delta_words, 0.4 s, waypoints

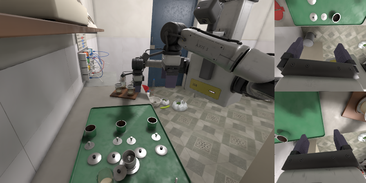R 6 368 830, 0 100 0, -16 0 99, 74. L 131 177 490, 0 100 0, 4 0 100, 94. Base. Camera 1329, 1 43 90, 100 -2 0

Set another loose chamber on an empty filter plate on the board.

R right 58 down 30 near 140 tipaway 0 L right 0 tipaway 0
